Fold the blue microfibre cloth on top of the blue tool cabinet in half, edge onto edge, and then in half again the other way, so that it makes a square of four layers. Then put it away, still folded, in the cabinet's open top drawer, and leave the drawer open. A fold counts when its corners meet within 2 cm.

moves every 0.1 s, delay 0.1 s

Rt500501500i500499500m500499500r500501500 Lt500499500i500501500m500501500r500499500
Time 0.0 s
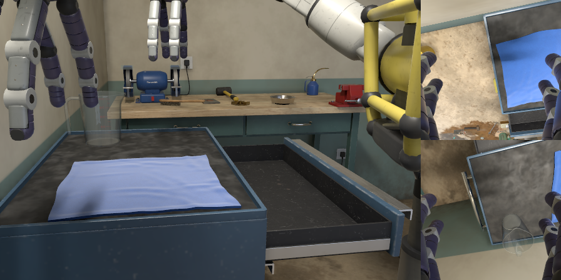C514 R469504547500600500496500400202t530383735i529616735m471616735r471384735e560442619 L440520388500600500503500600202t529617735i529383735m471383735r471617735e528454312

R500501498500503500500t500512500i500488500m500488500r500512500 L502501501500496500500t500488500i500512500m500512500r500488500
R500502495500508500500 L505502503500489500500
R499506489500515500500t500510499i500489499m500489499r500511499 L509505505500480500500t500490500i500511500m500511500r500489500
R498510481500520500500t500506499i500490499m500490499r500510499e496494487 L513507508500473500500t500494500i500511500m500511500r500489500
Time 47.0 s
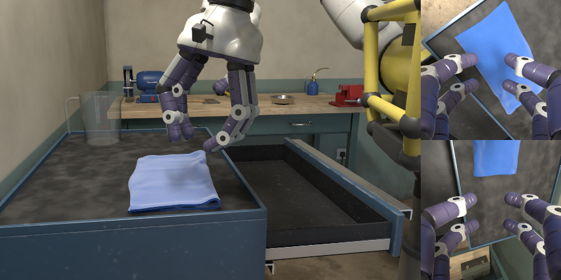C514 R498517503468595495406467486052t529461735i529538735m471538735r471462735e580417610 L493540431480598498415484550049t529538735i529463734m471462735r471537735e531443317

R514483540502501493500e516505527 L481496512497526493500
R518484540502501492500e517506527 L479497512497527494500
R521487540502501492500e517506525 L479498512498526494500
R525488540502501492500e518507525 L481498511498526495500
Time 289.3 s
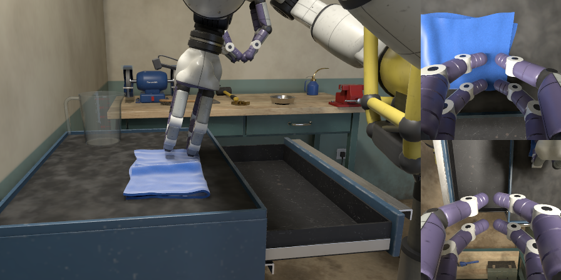C514 R523505537502599487401500483008t529484734i529517735m471516734r471483734e577456646 L482559485475597496489501599013t529519734i529481734m471481734r471519734e509448375

L506501501
L506501501
L506501501
L506502501m500499500
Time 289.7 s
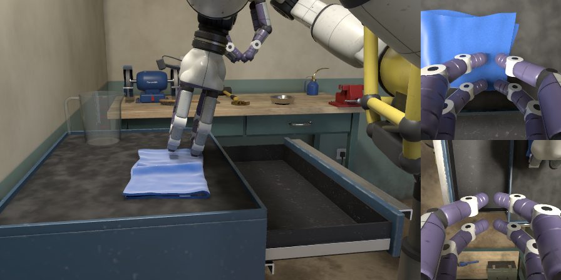C514 R523505537502599487401500483008t529484734i529517735m471516734r471483734e577456646 L484559486475597496489501599013t529519734i529481734m471481734r471519734e510448375

L505503501m500499500
L503504500m500498501r500501501
L502503500
Lr500502501
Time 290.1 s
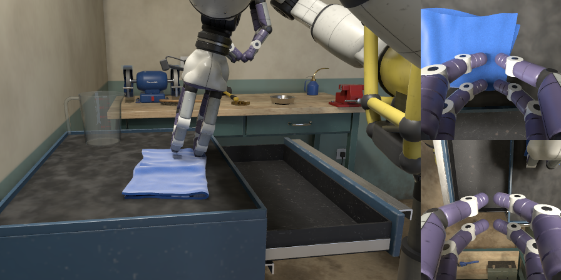C514 R523505537502599487401500483008t529484734i529517735m471516734r471483734e577456646 L486560486475597497489501599013t529519734i529481734m471481734r471518734e510448375

hold
Lr500503501
R500501500500501499500
R497503500501505498500e499494496
R493506500503511496500 Lr500503501
R489509500505517494500
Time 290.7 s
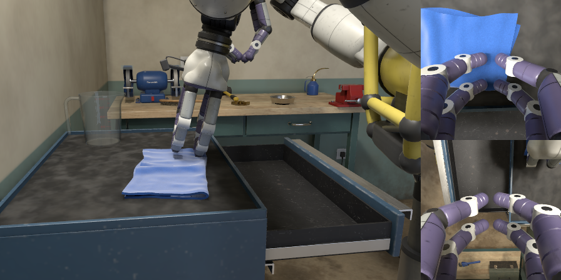C514 R522506537504599488401502489008t529484734i529517735m471516734r471483734e576454644 L486560486475597496489501599013t529519734i529481734m471481734r471519734e509447375

R484513500506522493500 Lm500498501r500504501
R480514501505524493500 Lr500504501
R478515501504526494500e491495487 Lr500504502
R474516501502526496500e493498491
